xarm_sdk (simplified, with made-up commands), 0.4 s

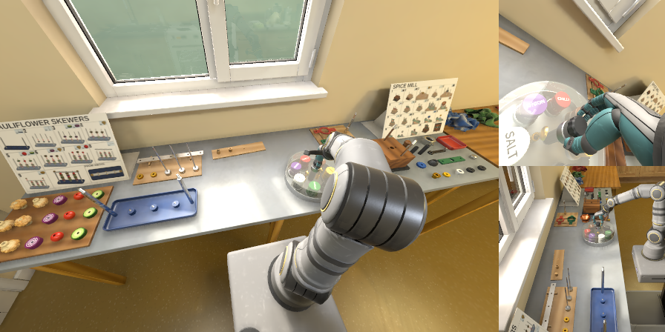R 409 -227 127, -1 0 -100, 85 -52 -1, 39, tips 13 13 105, 18 65 105, 3 65 105. Base. Camera 15 143 635, 64 -13 -75, -20 -98 0
arm.set_servo_cartesian([409.5, -227.1, 126.7, -179.3, 0.3, 58.6])
arm.set_gripper_position(409)
arm.move_thumb(13.1, 13.4, 104.8)
arm.move_index(18.0, 64.8, 105.0)
arm.move_middle(3.4, 64.8, 105.2)
base.move(0.0, 0.0, 0.0)

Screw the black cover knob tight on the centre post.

arm.set_servo_cartesian([410.7, -227.7, 127.5, -179.8, 0.4, 102.1])
arm.move_thumb(13.0, 13.5, 104.8)
arm.move_index(18.0, 65.2, 104.9)
arm.move_middle(3.2, 65.3, 105.4)
